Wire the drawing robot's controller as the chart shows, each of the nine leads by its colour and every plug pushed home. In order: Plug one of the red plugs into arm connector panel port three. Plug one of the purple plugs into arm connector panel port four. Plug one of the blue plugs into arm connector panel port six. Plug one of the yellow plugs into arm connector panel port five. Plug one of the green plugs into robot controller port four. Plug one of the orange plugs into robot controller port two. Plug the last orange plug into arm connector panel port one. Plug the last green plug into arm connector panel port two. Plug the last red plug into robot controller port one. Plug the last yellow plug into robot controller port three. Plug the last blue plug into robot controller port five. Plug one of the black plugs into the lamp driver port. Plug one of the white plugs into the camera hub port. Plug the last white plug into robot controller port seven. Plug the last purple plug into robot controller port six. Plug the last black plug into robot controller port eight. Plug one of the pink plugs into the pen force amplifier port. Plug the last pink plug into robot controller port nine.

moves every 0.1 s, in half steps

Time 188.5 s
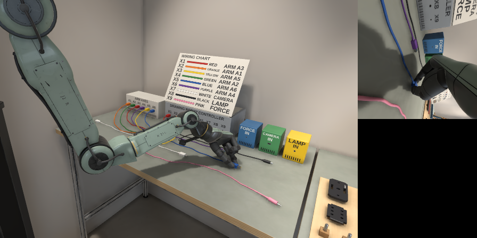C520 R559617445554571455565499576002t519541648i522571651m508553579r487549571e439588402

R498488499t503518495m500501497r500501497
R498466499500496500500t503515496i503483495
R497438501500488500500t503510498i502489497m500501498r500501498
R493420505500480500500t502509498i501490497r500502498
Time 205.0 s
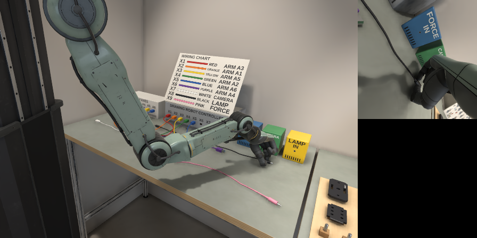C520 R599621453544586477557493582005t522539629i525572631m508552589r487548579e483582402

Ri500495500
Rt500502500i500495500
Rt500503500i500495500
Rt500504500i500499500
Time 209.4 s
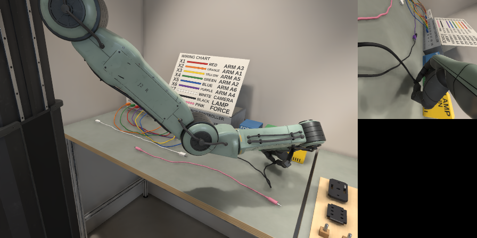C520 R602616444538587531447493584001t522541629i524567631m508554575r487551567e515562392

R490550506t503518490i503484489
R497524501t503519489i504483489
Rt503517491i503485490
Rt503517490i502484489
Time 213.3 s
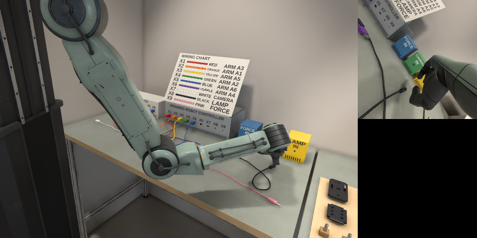C520 R600606443541587526529460587013t523534629i523579631m508552589r486548579e488581389

R492478494519550512500
R494478495518548513500
R493478496518546513500
R493482496518546513500
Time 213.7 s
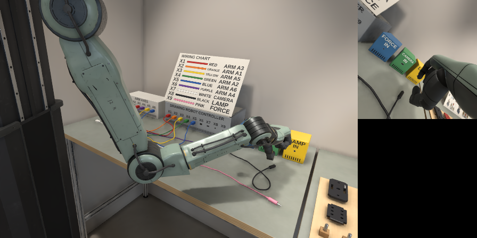C520 R599601442541588523562454564013t523534629i523579631m508552589r486548579e478586390

R491484496517544511500
R489486495515544510500
R487494494514544512500
R489500495516544512500
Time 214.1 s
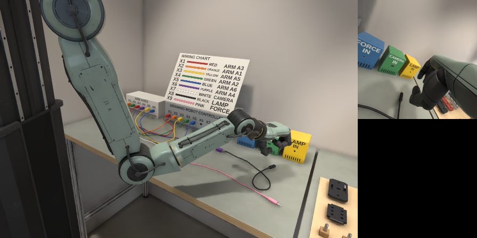C520 R596598440541589521583455533013t523534629i523579631m508552589r486548579e471588392

R490508493516544512500
R488514492515544514500
R489520495515546514500
R488524496518548513500
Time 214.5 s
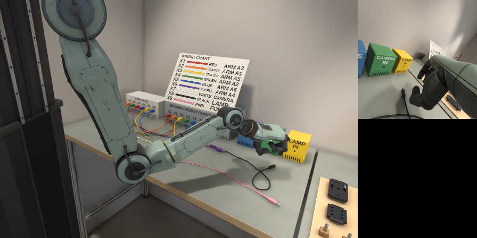C520 R594600439538590519592462496013t523534629i523579631m508552589r486548579e468588394

R491524496518548513500
R491524496517548515500
R493524496517548515500
R495526497517550515500
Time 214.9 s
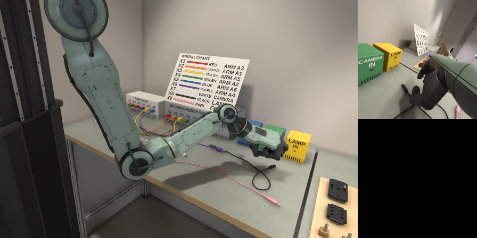C520 R592605438536591519587474458013t523534629i523579631m508552589r486548579e470587397

R496526500517550515500
R496526503518548518500
R497526501516544517500
R499524502513538513500
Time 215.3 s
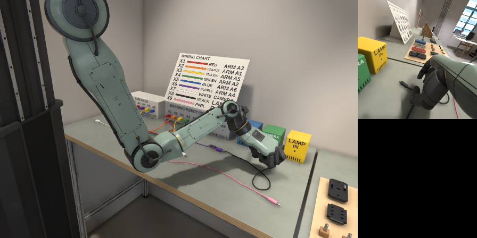C520 R591611438533592520567491426013t523534629i523579631m508552589r486548579e477584403

R500522500511530510500
R500516500507522508500
R500510500504512504500
hold
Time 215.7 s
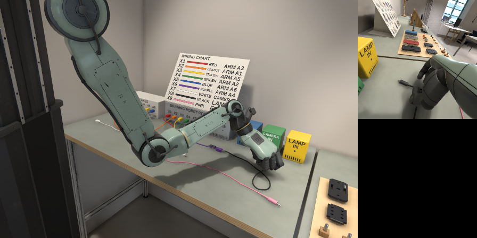C520 R591615438532593520554500416013t523534629i523579631m508552589r486548579e481582406

R498502499
hold
hold
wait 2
R510504507t500501500i500498500
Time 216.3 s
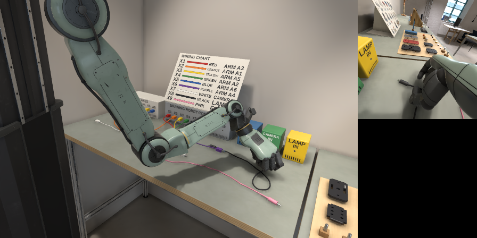C520 R591615438532593520554500416013t523534629i523579631m508552589r486548579e481582406

R522508515499502502500t500502499i500498499
R531512522499504502500t500501500i500499500
R534516526500504500500t500501500i500498500
R522520518t500503499i501496499m500500498r500500498
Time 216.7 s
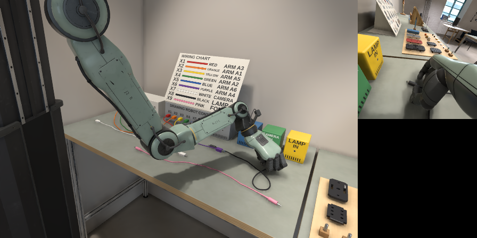C520 R597619443531593519551500414010t523535628i523577630m508552589r486548579e487578411

R510522507t499500500i500501500m500500501r500500501
R504520502t500499500i500502500m500500501r500500501
R500514500
R500508500
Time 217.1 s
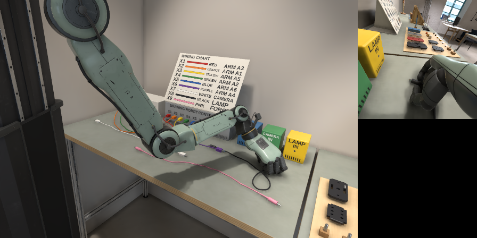C520 R598622443532593519551500414011t523535628i524578630m508552590r486548580e488577411

hold
Rt500501501i500499501
Rt500504501i500496501
Ri500495500
Ri500495500
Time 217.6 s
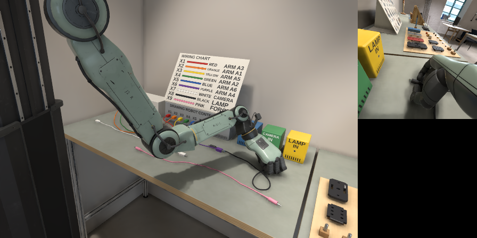C520 R598622443532593519552500414005t523538629i524574631m508552590r486548580e488577411

Rt499502500i500495500
Ri500495500
Ri501495500
Rt500503500i501495500
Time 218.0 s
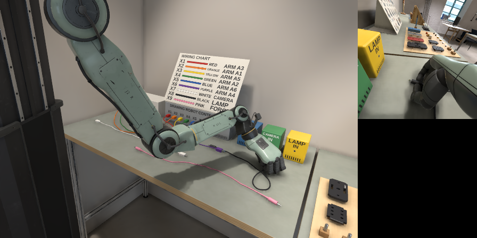C520 R598622443532593519552500414001t523540629i524569631m508552590r486548580e488577411

Rt500502499i501497498
Rt501509496i502492495m500500497r500500497
Rt502515492i503486491m500499496r500500496
Rt502516492i503485491m500500496
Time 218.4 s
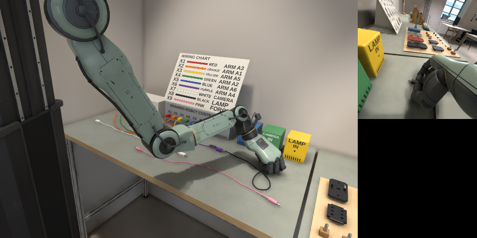C520 R598622443532593519552500414000t523541627i526566630m508552586r486548577e488577411

Rt501514494i501487493m500500496r500500497
Rt501511495i502490495m500500496r500500497
Rt501512495i502489495m500500496r500500497
Rt501514494i502487493m500500496r500501497
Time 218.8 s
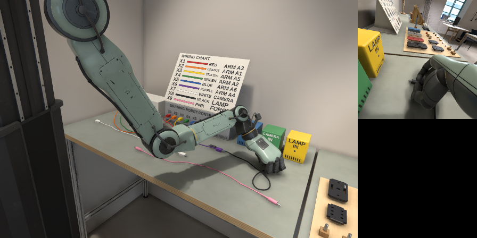C520 R598622443532593519551500414000t523542628i525567630m508552581r486549573e488577411

Rt502515493i503486492m500500496r500501497
R500500500t502517491i503484490m500500496r500501497
R500486500500498500500m500501497r500501497
R501468498499494502500t502515493i503486492r500501497
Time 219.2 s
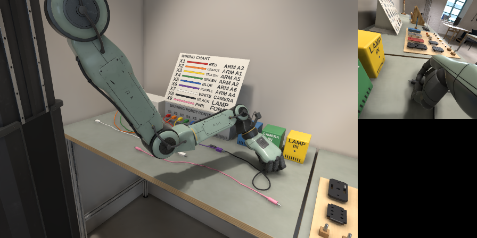C520 R598620443531593519553500415000t523542628i526566630m508553577r486550569e488578411

R509448495498486504500t501511495i501490494m500501498
R521438493496478503500t501507497i500493497m500501498r500501498
R539446488496472503500m500501499r500502499
R554460489496470504500r500501500
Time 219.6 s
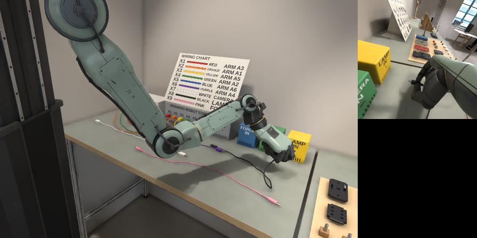C520 R604609441525594522567500426000t522541628i525567631m508554575r486552567e491576410

R563484493497472505500t502509496i502492495
R563508500498474504500m500500501
R547520510497482501500t502510495i502490494
R529520514498490499500t502512494i502489493
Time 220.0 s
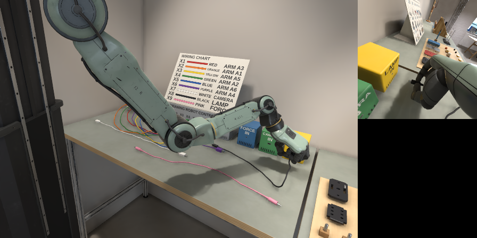C520 R616610442518596523578500438000t523541628i525567631m508554576r486552567e501570409

R513512511500494500500t502514493i502487492
R503506504t502516492i503486491
Rt502515493
Rt501510496i502491495m500500499r500500499
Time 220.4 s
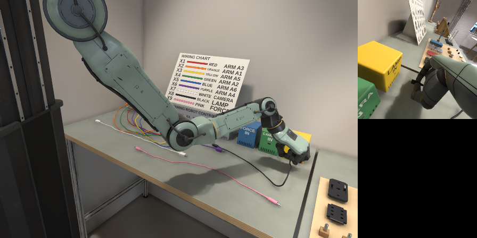C520 R617611443517596524580501439000t523542628i525566630m508554576r486552567e502569410

Rt501507497i501493496
hold
Rr500500501
Rm500500501
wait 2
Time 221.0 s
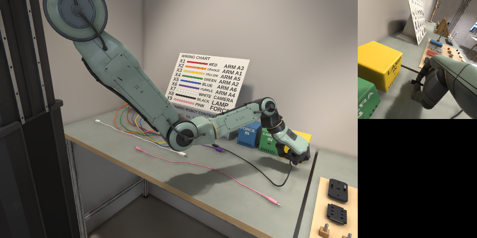C520 R617611443517596524580501439000t523542628i525567631m508554576r486552567e502569410

R504498506501502498500
R507498512504502497500
R514498518504502497500
R518500522504502496500
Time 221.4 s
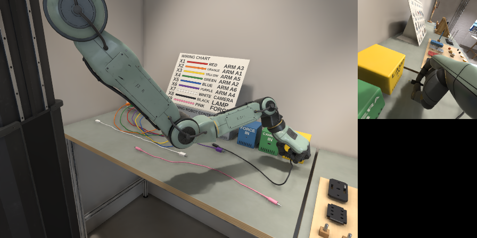C520 R619611446520595526579500438000t523542628i525567631m508554576r486552567e503568411

R517500524504502496500
R516498526506502496500
R514496520504502496500
R509500513504502496500
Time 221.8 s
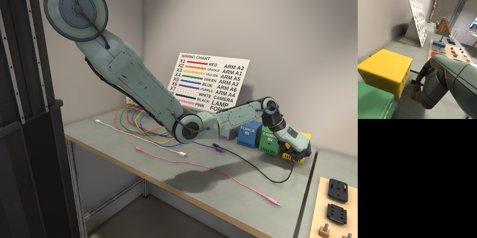C520 R623611451523593529578500437000t523542628i525567631m508554576r486552567e506565414

R505500507
hold
R500498500
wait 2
R501500503
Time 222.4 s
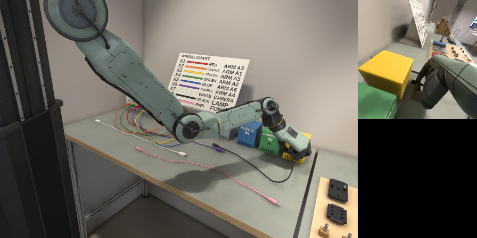C520 R623611452524593530577500437000t523542628i525567631m508554576r486552567e506565414

R503500504
R504500504500498500500
R504500506
R504500506500502500500
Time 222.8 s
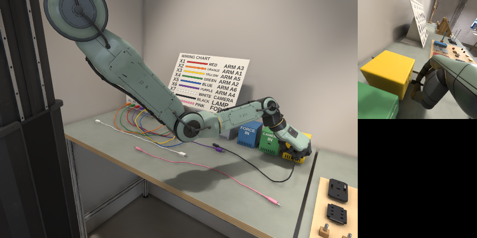C520 R624611453523593530578500437000t523542628i525567631m508554576r486552567e507564414

R503500508t502508496
Rt502510495i502490494
Rt502512494i502488493
Rt503514494i503487493
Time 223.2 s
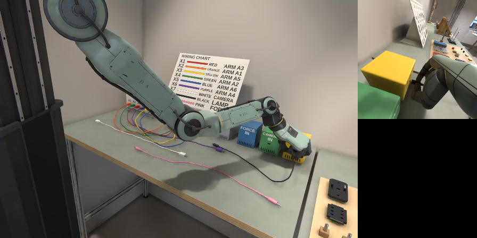C520 R624611453524593529577500436000t522542628i525567630m508554576r486552567e507563415

Rt503515493i503486492
Rt503517492i503484490
Ri501483489
R502500505500502500500t504518491i504482490
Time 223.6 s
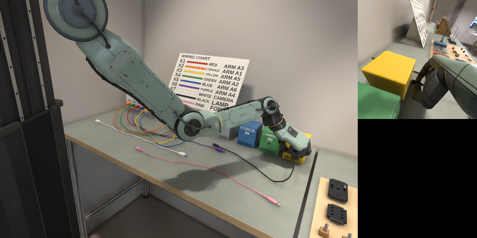C520 R624611454524593529577500437000t522542628i525567631m508554576r486552567e507563415

R504500506
hold
R505500509500502500500
R505500512
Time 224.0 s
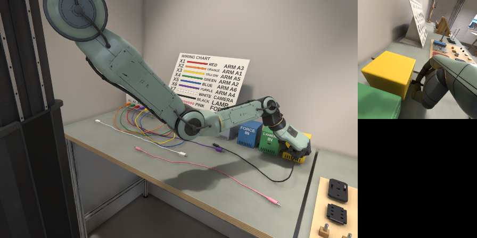C520 R624611454524593529576501435000t522542628i525566631m508554576r486552567e508563416

R506500514500502500500
R508500515
R508500515
R507500517
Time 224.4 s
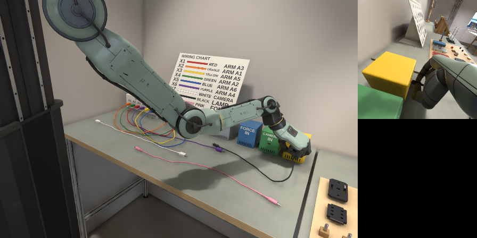C520 R625611454524593529575501434000t521542628i525566631m508554576r486552567e509562416

R507500517
R506500514
R506500514
R505500516
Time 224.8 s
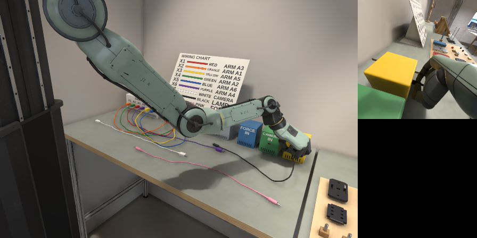C520 R625611455524593529575501434000t521542628i525566631m508554576r486552567e509561417

hold
hold
R501500507t503509496i502491495
R496500498t501500500i500499500
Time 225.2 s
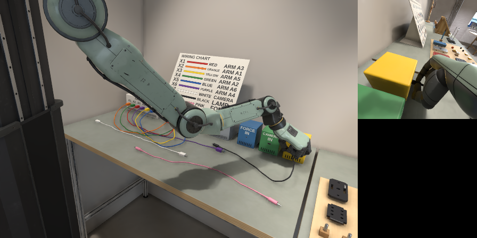C520 R625611455525592529576501435000t522542629i525567631m508554576r486552567e509561417

R496500498t500499500i500501500
R497500501499500502500
R497500501t499499499i500500499
R498502499i500500499
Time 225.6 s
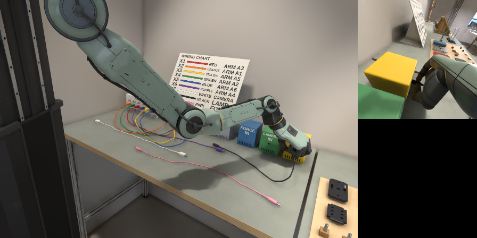C520 R625611455524593529576501435002t521541628i524569632m508554576r486552567e508562416

Rt500495500i500504499m500500501r500500501
Rt501494501i499509499m500499506r500498505
Rt501496501i499509499m500498509r500499506
Rt501499500i500504500m500498509r500499506
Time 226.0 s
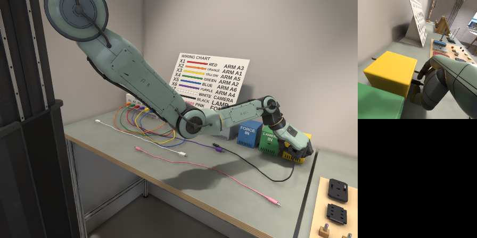C520 R624611455524593529576501435010t522536629i523578630m508552583r486550573e508562416

R500496500t501499500i500502500m500500507r500499506
R496484494500498500500t500496500i499503500r500498505
R489468486498496499500i499503500m500501503r500499504
R478452476494490499500
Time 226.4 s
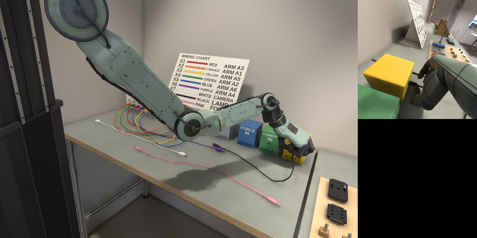C520 R623606453524593529577500437015t522532629i523581630m508553589r486549579e507564415

R465446472487484498500t500499500r500500501
R448452474484476497500
R432462480479470497500
R412478492475464497500
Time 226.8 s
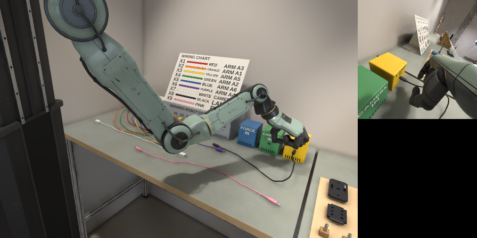C520 R610596447522596520588490454016t522532629i523581630m508553590r486549579e498572410

R397494505473458496500
R388506514473456496500
R383510516473458496500
R382512518471458495500
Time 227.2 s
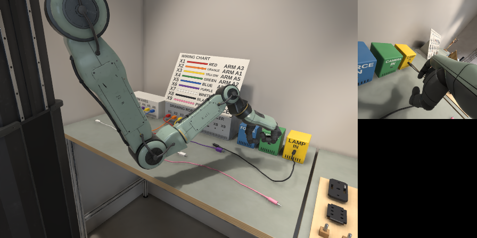C520 R585597450522597506597479487016t522532629i523581630m508553590r486549579e479583405

R382512518470456497500
R379512519472456497500
R379510519472456497500
R381510519470456497500
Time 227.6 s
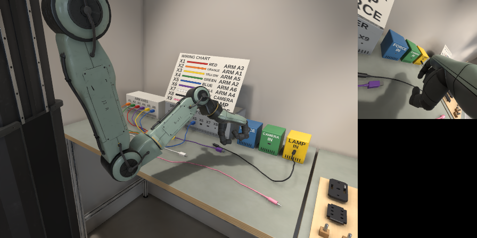C520 R558599453526596493594476525016t522532629i523581630m508553590r486549579e460589397

R381512519471456495500
R381512519473456496500
R380512517472458497500
R385516517472458497500
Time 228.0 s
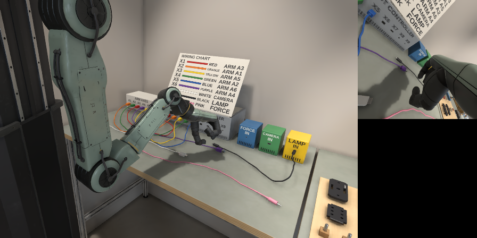C520 R533601457535592482579481558016t522532629i523581630m508553590r486549579e446592386

R391520518472458497500
R408530515475462497500
R430538510480468499500
R456540507487478500500
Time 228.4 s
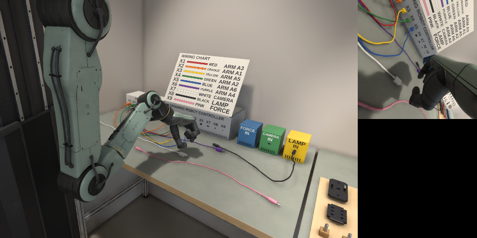C520 R515607459543587477561491579016t522532629i523581630m508553590r486549579e440591376

R478536505491486500500
R490524502
hold
hold
hold
